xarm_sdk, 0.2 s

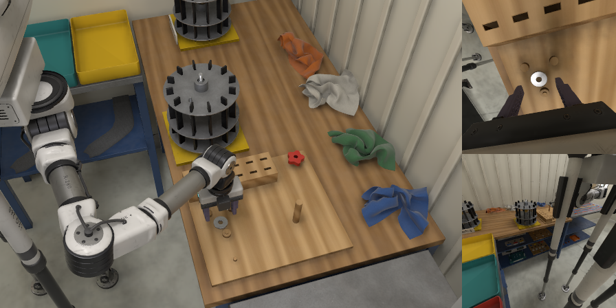R 629 -91 883, -1 0 -100, 97 23 -1, 64. Base. Camera 615 -806 1987, 4 64 -77, 100 -7 0
arm.set_servo_cartesian([629.3, -90.8, 883.1, -179.7, -0.1, 103.1])
arm.set_gripper_position(498)
base.move(0.0, 0.0, 0.0)

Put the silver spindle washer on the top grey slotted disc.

arm.set_servo_cartesian([629.1, -92.8, 871.1, -179.8, -0.1, 103.2])
